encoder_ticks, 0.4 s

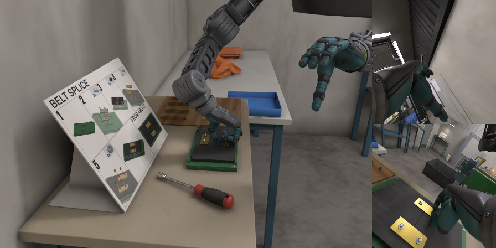R joints 51 4 -69 48 85 -92 -108, 459 -9 21, -5 -7 -100, -84 54 1, 0, tips 18 35 106, 20 56 108, 6 43 71, -10 40 63. L joints -10 45 -14 130 -44 -52 78, 539 325 300, 79 22 -57, -55 -15 -82, 96, tips 15 12 123, 21 -106 124, 4 -106 125, -13 -107 122. Torso joints 551. Base. Camera 1045 697 479, -49 -78 -39, -84 54 -2
2625,2099,1258,2596,3010,1006,817,0,18,35,106,20,56,108,6,43,71,-10,40,63,1939,2562,1886,3522,1548,1453,2934,96,15,12,123,21,-106,124,4,-106,125,-13,-107,122,551,0,0,2048

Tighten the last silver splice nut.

2511,2287,1314,2911,2918,1299,1369,0,19,43,102,20,48,104,6,43,66,-10,41,58,1940,2562,1885,3522,1548,1452,2933,96,15,12,123,21,-106,124,4,-106,125,-13,-107,122,551,0,0,2048
